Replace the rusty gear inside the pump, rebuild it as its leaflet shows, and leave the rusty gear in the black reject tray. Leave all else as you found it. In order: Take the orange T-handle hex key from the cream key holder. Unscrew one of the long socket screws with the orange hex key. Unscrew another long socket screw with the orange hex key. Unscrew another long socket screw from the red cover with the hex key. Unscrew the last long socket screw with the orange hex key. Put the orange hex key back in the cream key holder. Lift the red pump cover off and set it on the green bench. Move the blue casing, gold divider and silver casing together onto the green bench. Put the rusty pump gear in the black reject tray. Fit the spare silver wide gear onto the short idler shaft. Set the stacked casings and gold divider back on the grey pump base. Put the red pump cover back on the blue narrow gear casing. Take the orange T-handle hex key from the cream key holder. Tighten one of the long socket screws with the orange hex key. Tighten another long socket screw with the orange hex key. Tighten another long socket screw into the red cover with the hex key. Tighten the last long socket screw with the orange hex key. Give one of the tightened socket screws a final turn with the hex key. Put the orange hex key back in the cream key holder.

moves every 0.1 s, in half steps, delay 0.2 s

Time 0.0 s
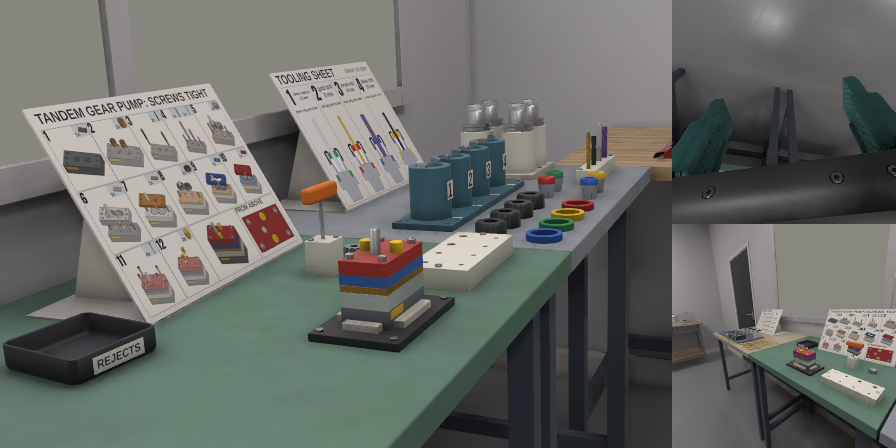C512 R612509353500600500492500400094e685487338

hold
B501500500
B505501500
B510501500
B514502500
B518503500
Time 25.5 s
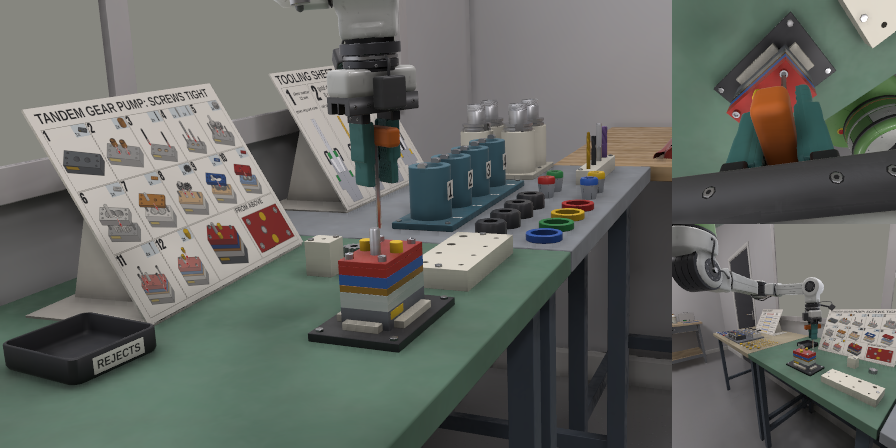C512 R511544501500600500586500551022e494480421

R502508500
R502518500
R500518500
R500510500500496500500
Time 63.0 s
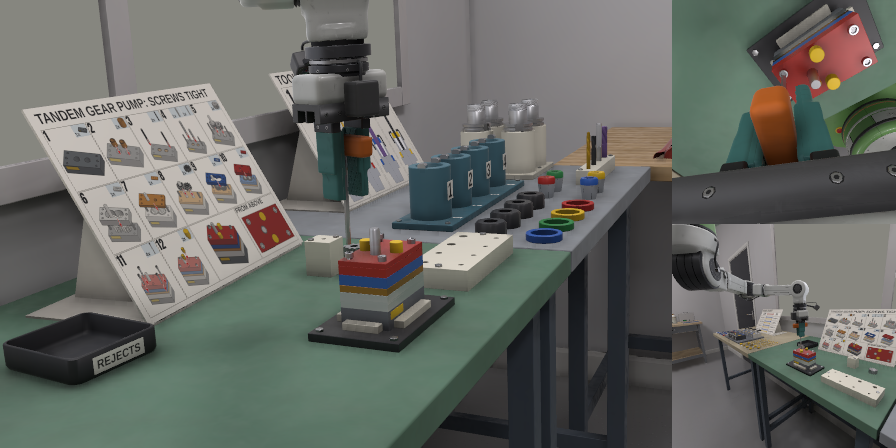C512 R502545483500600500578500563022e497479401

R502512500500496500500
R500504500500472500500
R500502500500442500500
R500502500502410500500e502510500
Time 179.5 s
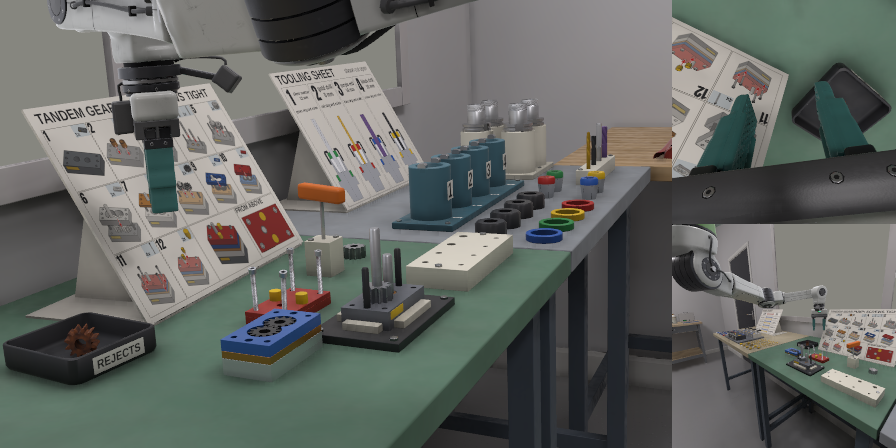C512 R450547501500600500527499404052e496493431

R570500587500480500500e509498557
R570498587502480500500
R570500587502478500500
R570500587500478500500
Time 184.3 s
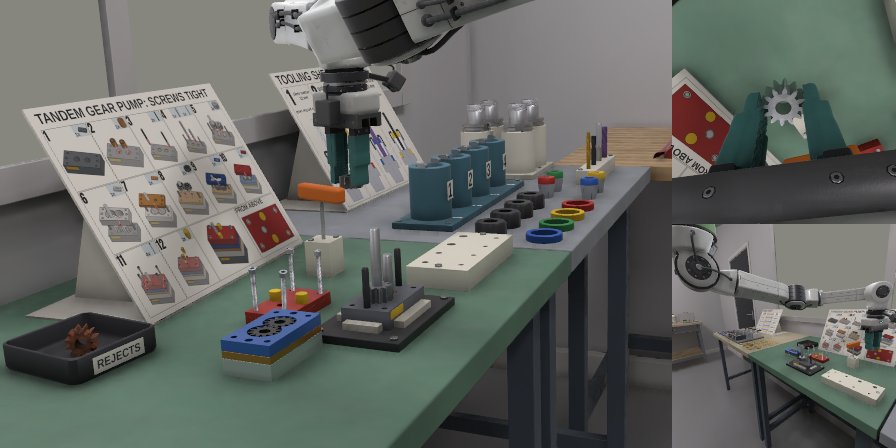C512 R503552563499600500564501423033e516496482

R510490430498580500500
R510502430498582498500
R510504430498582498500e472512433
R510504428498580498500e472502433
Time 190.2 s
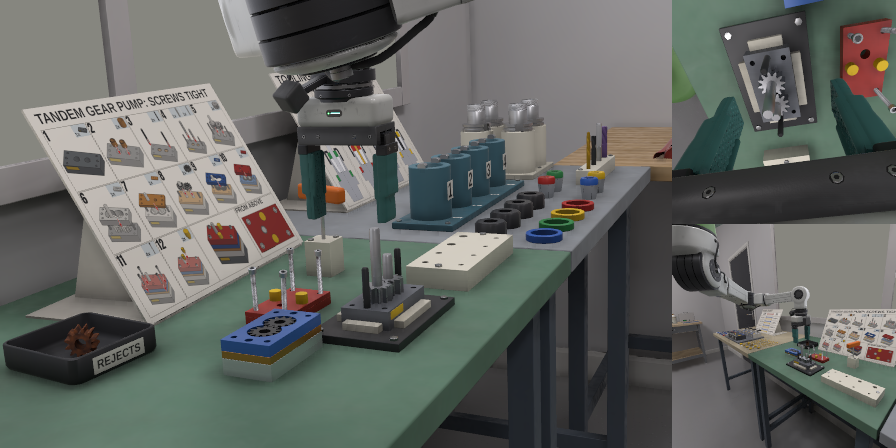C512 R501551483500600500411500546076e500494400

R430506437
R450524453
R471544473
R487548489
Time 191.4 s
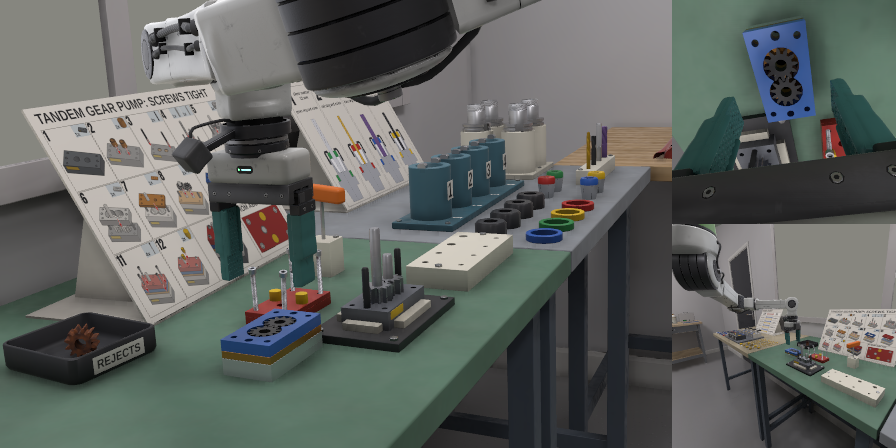C512 R480563465500600500411500546076e506498386

R500574502
R500562502
R500542500
R500522498
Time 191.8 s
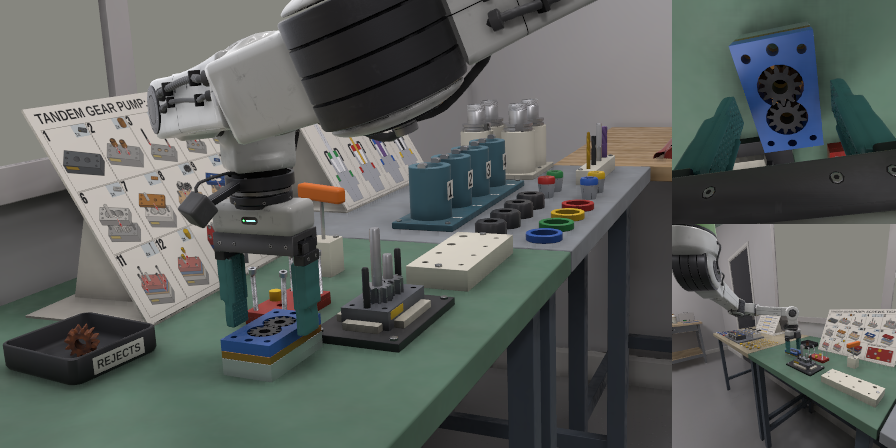C512 R481576465500600500411500546076e507503388

hold
hold
hold
R500498502498500500460
R500498502498500500460
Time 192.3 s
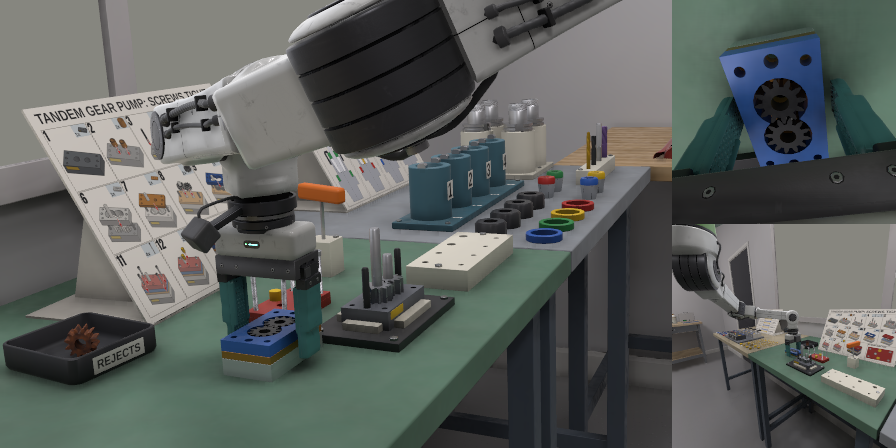C512 R481580465500600500411500546076e509506388

R500500500500500500460
hold
R502500500500500500460
R502498500500500500460
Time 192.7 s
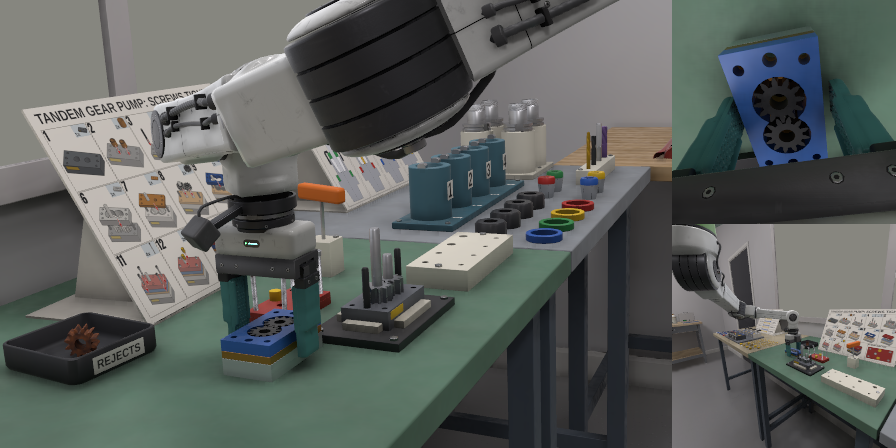C512 R480580465500600500411500546069e508506389

R500500500500500500460
R500500500500500500490
R500486500500500500490
R502464500500500500490
R500432500
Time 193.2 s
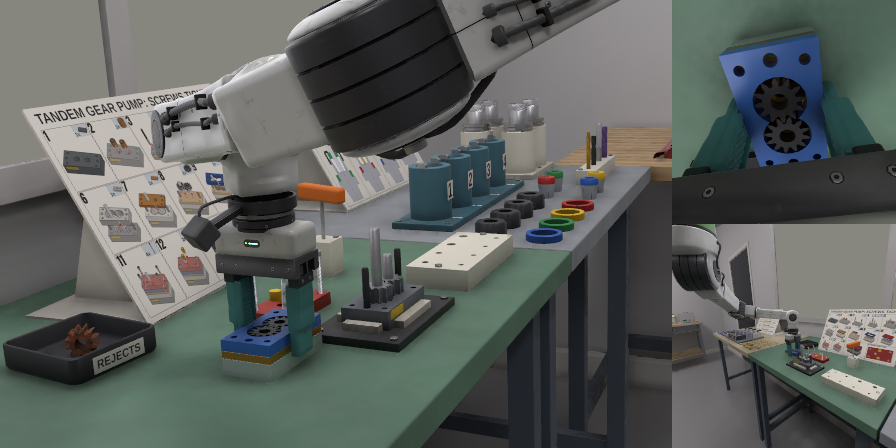C512 R481580465500600500411500546058e508506389

R500400502e487450491
R502388504e483438494
R511390511e484444500
R529410525e483456512
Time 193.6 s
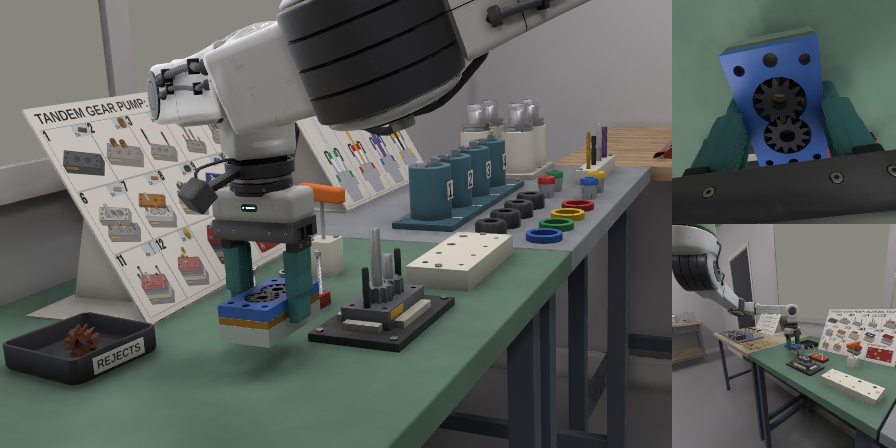C512 R481565465500600500411500546058e506497387

R551436544e481470526
R569462559e479488545
R580482567e480504553
R582494569e481510561
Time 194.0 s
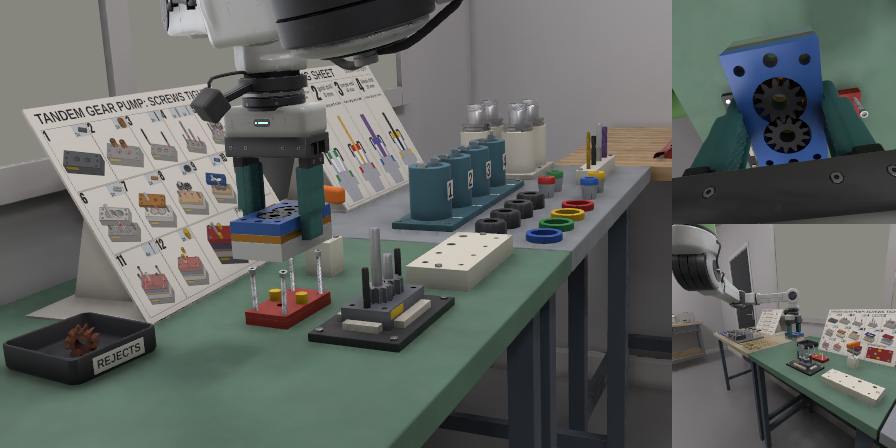C512 R487550470500600500411500546058e503491389

R580496565e481508567
R569494555e485504560
R549494541e489500546
R529496523
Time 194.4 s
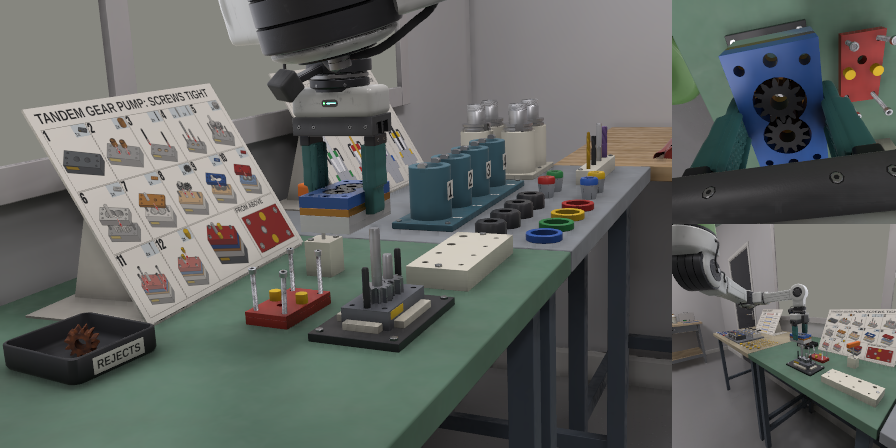C512 R504548484500600500411500546058e499492402

R511496509
hold
R500494500
hold
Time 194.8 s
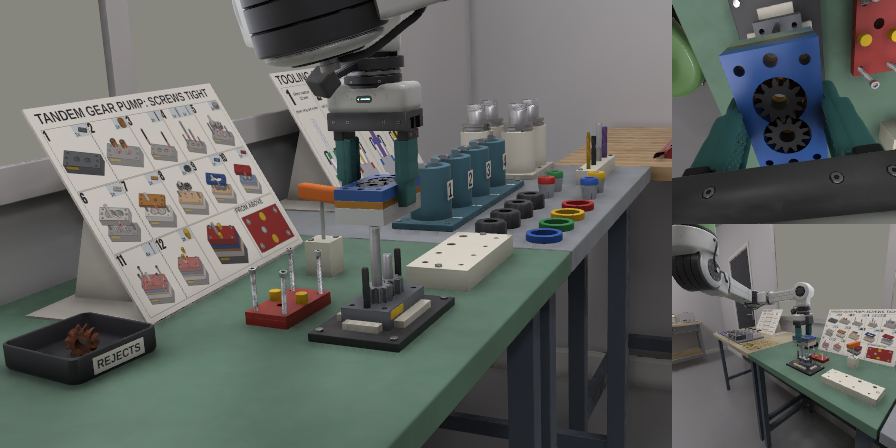C512 R511548490500600500411500546058e498493409

R502502500
R500518500
R500528500
R500530500
R500528500
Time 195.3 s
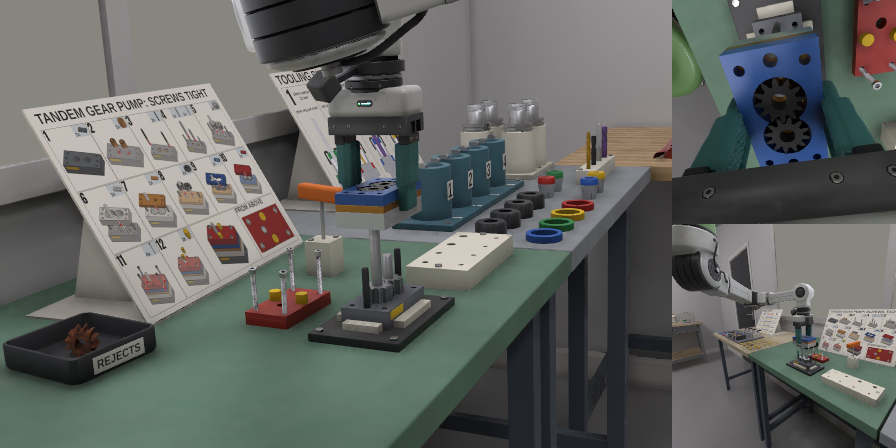C512 R511550490500600500411500546058e498494409

R500528500
R502526500
R502528500
R500528500
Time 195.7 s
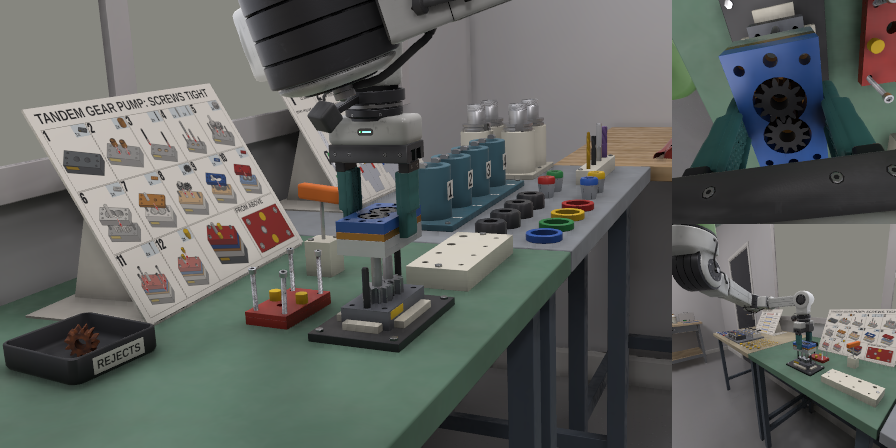C512 R511558490500600500411500546058e499499409

R500528500
R500526500e504510500
R502526500e504510500
R500524500e504510500
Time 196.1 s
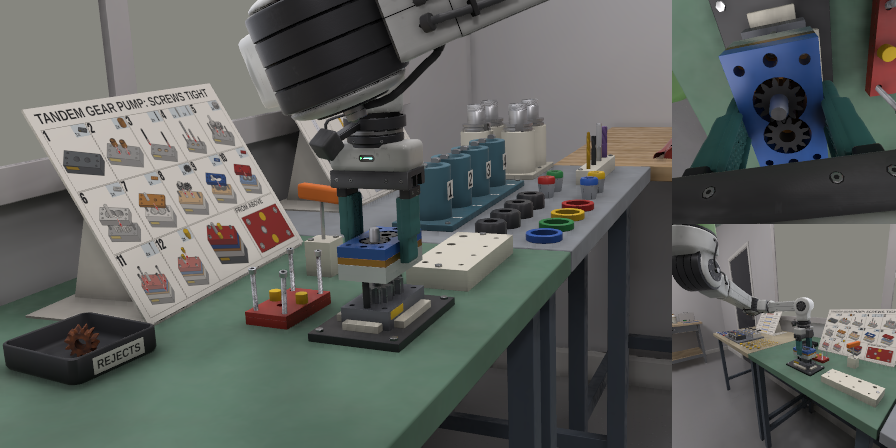C512 R511566490500600500411500546058e501503409

R502520500e504510500
R500510500e502506500
Re500502500
hold
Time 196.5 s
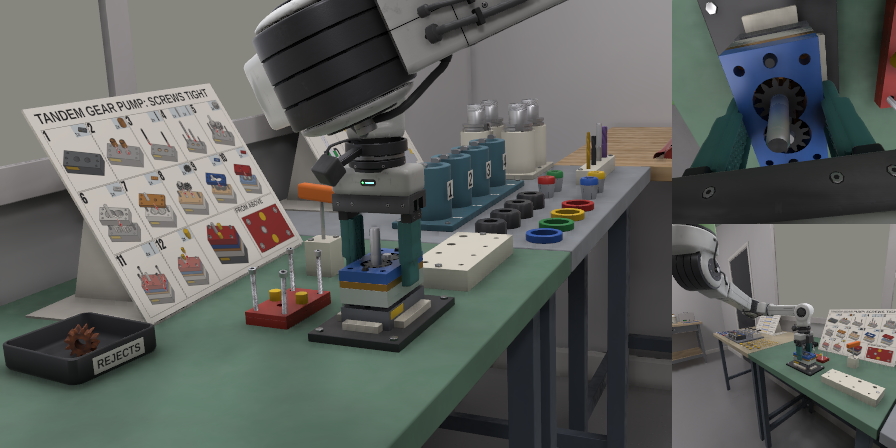C512 R511572490500600500411500546058e502506409

hold
hold
R502500500500500500517
hold
hold
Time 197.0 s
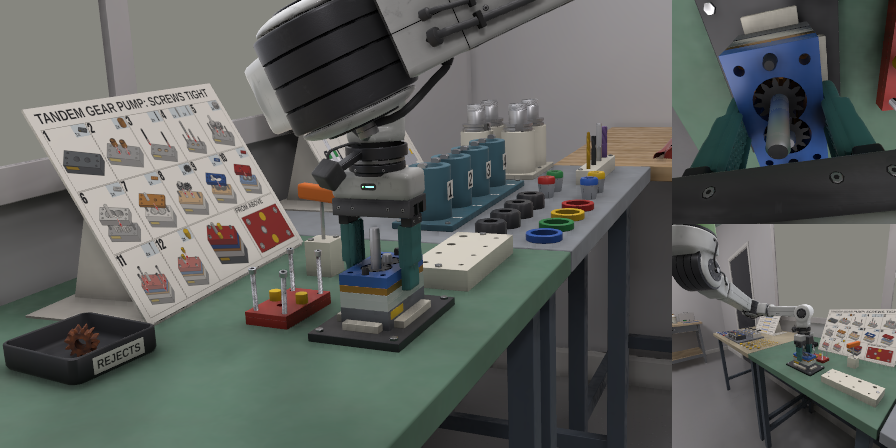C512 R511572490500600500411500546058e502506409

hold
hold
hold
hold
hold
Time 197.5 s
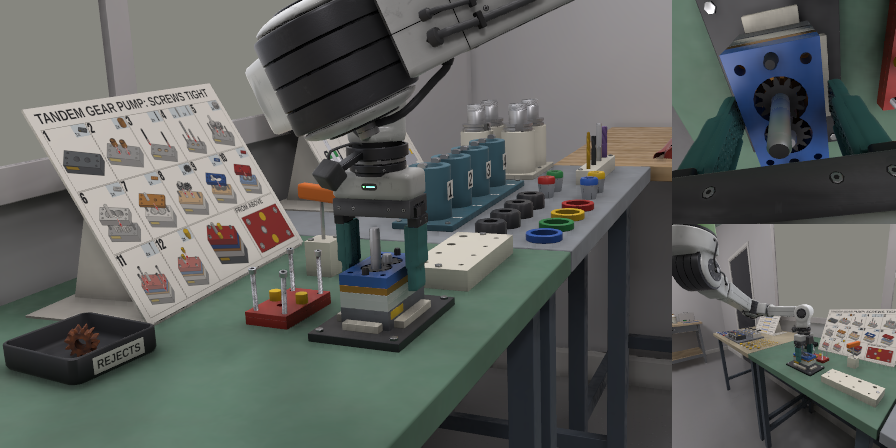C512 R511572490500600500411500546075e502506409

R500494500
R500476500
R498452500
R496426502e486460502
R491414505e483448506
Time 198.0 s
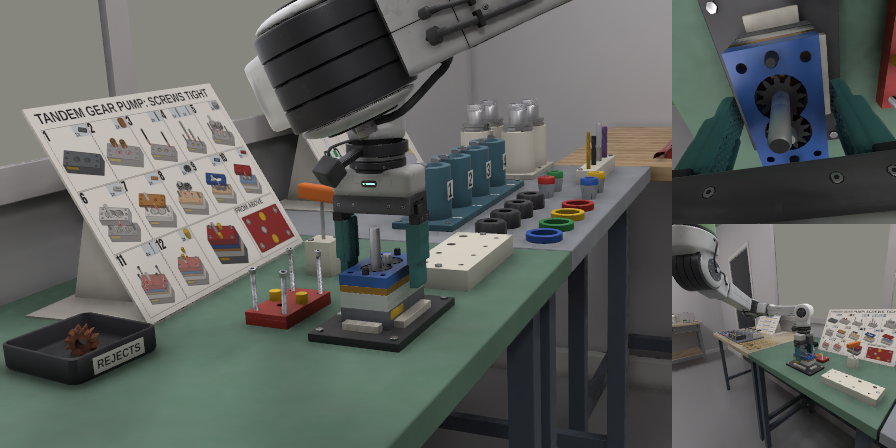C512 R511570490500600500411500546075e501505409

R471426513
R446448524500502500500
R426474537
R414490542500502500500
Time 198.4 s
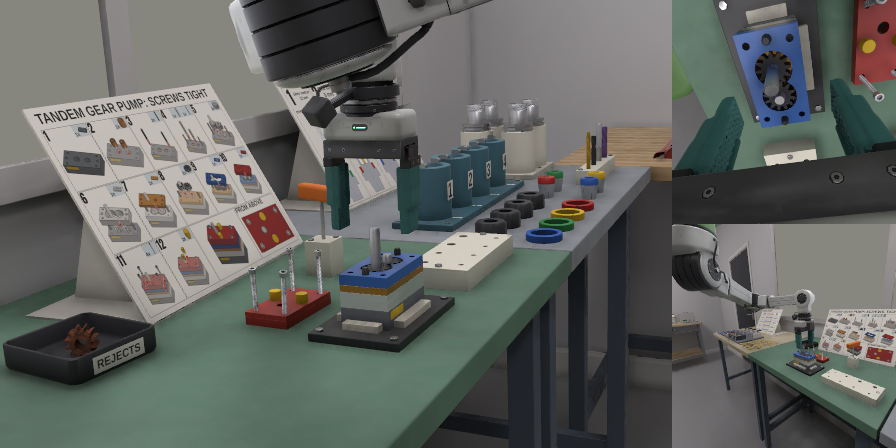C512 R508554492500600500411500546075e498496410

R412500540500502500500
R422508537500502500500e495490541
R445530526
R469546514500502502500
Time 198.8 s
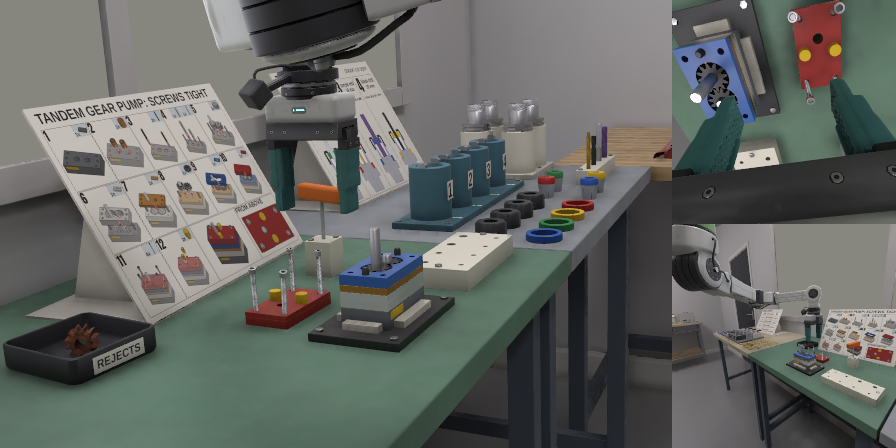C512 R489551501501600500412501548075e496492420

R487548506
R496538502
R500520500
hold
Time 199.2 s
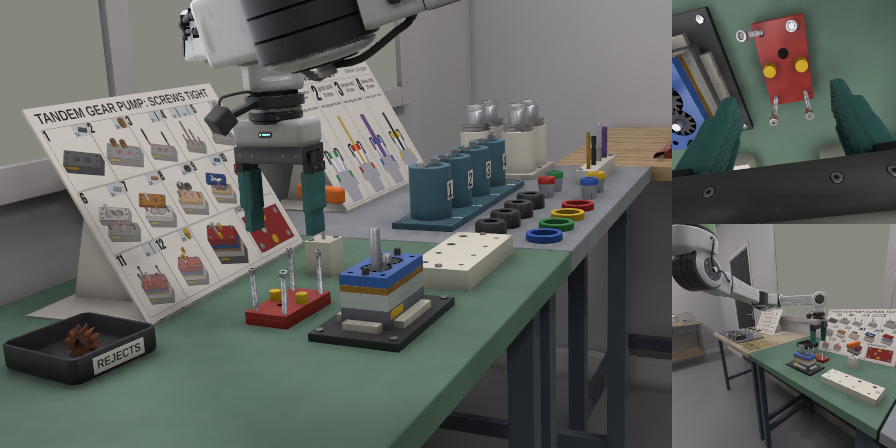C512 R482559504500600499413501549075e497495423

R500500498
hold
hold
R500504500
R500524500
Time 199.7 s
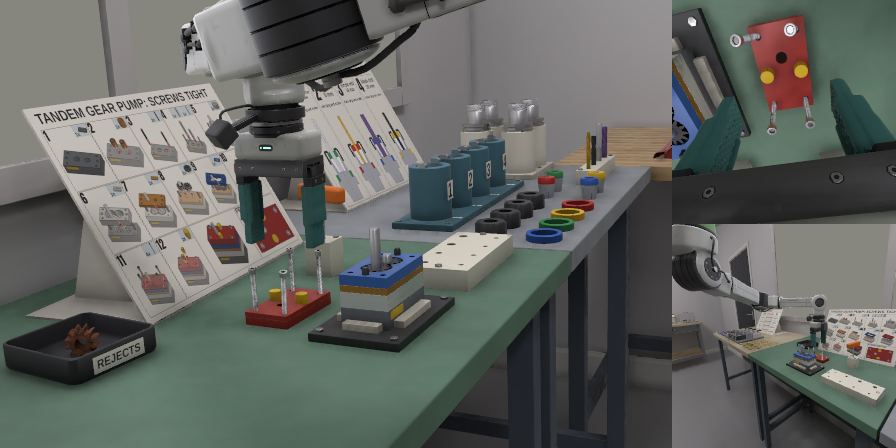C512 R482561504500600500413500549075e497497423

R500550500
R500572500e509530505
R500582500
R500570498
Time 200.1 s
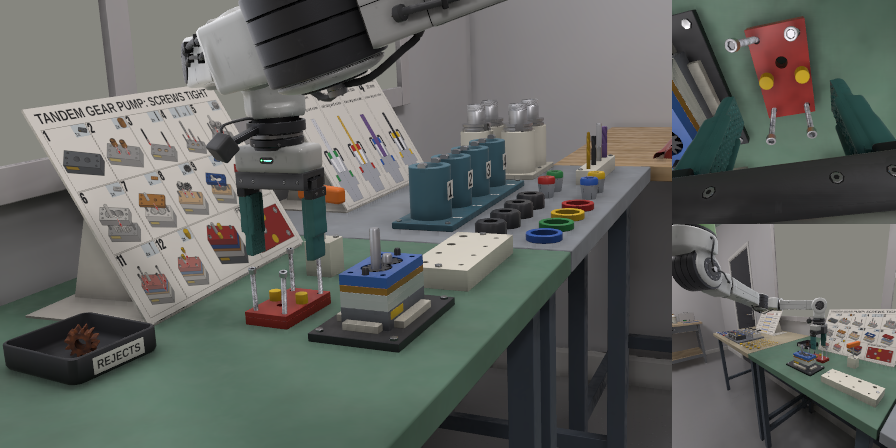C512 R482567504500600500413500549075e498500423

R502550500
R500526500
hold
hold
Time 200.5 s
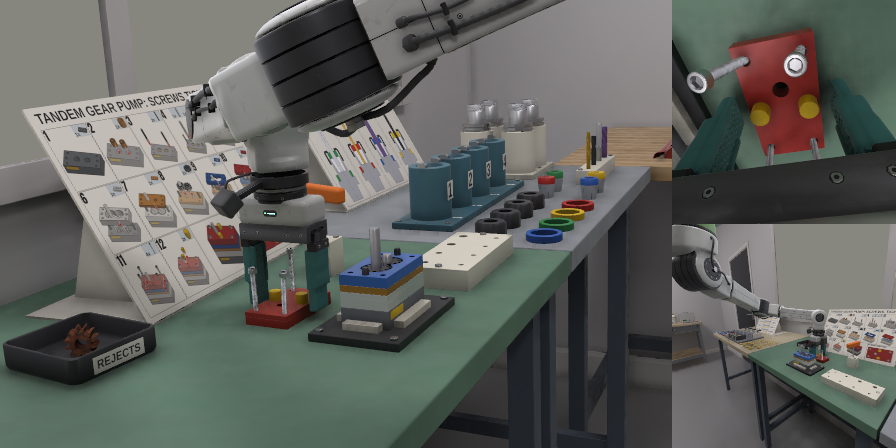C512 R482582503500600500413500549075e500506425

hold
R500498500500500500460
R502498500500500500460
R502498500500500500460
R500500500
R500500500500500500460
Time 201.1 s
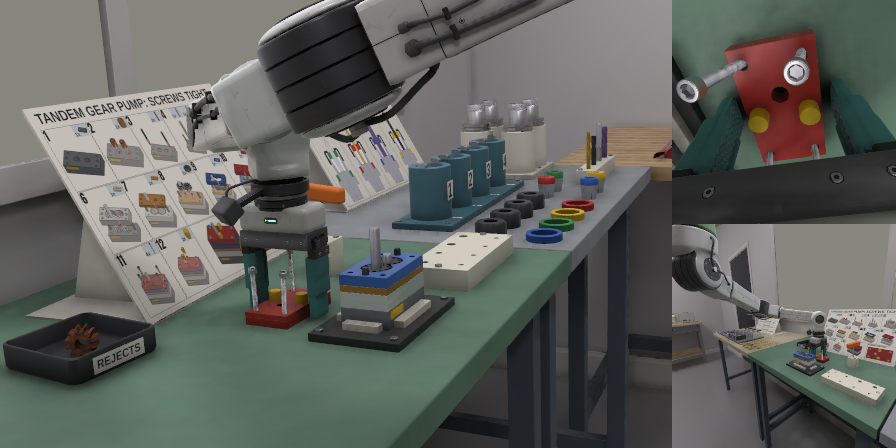C512 R482583503500600500413500549075e500507425

R500500500500500500460
R500500500500500500490
R500500500500500500490
R500488500500500500490
R500468500
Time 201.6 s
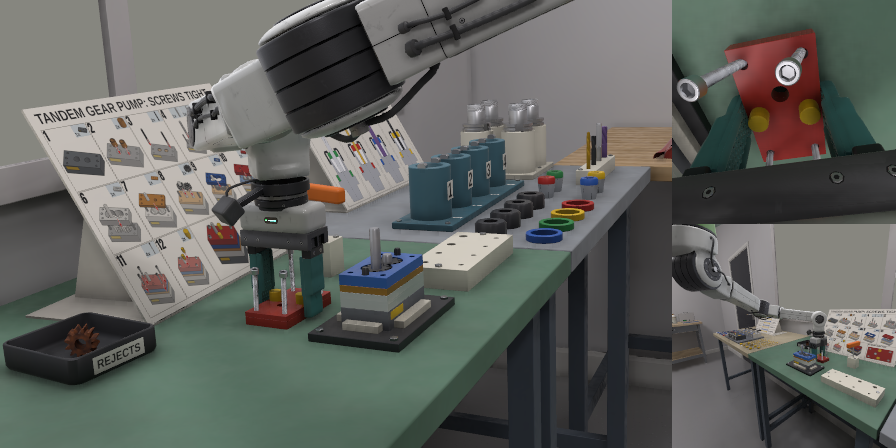C512 R482583503500600500413500549058e500507425

R500438500
R500414500e485454492
R502400500e483446492
R502396500e485446492
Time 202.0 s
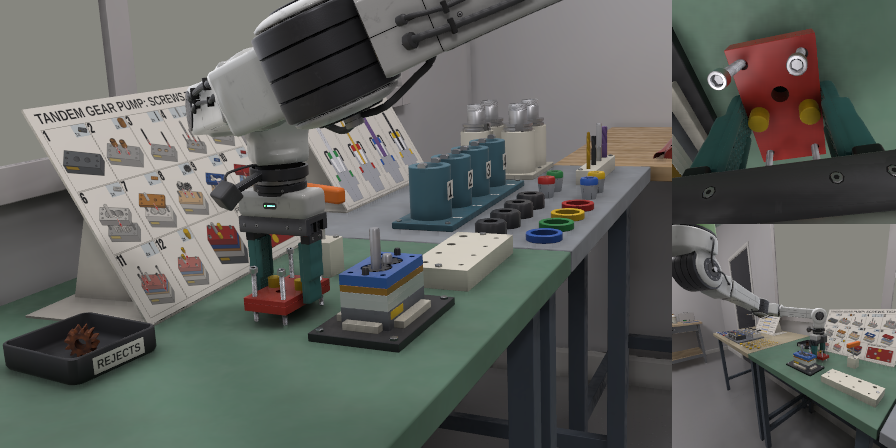C512 R482574503500600500413500549058e498501423

R515404494e488452487
R535416486500498500500e493462477
R557440473e498478466
R576466463500498498500e502490462
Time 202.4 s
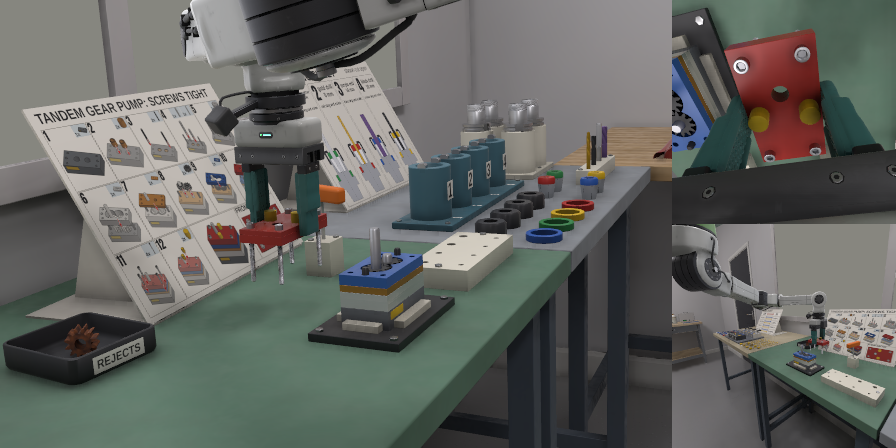C512 R483555503500600500413500549058e496493421

R588486460500498498500
R588496460
R575500465500498498500
R554500476
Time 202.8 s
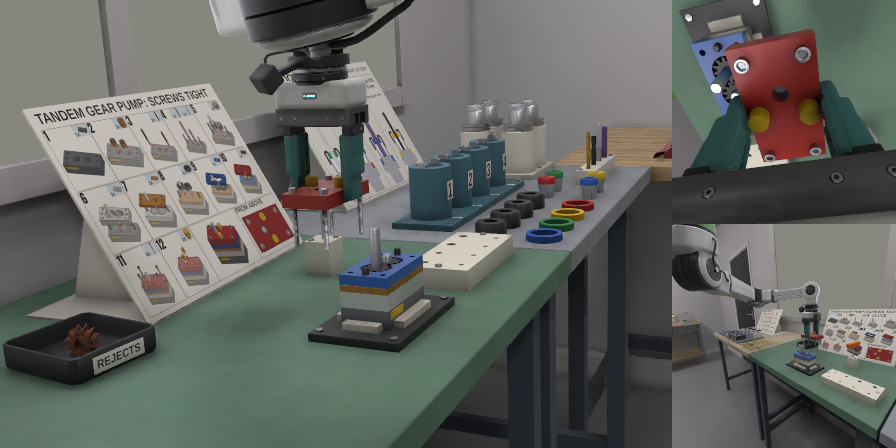C512 R501547495499600500412499547058e497491411

R533500486
hold
hold
hold
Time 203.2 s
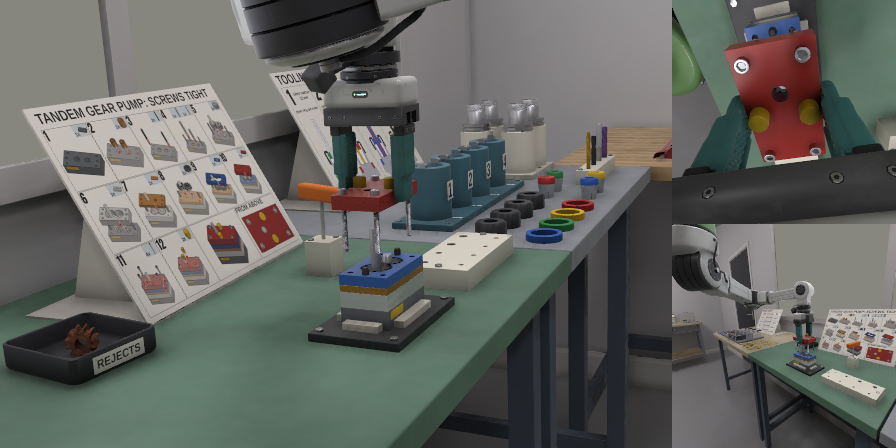C512 R511547490500600500412500547058e498493409

R502500500
R502516500
R500532500e504514500
R498538500e504514500
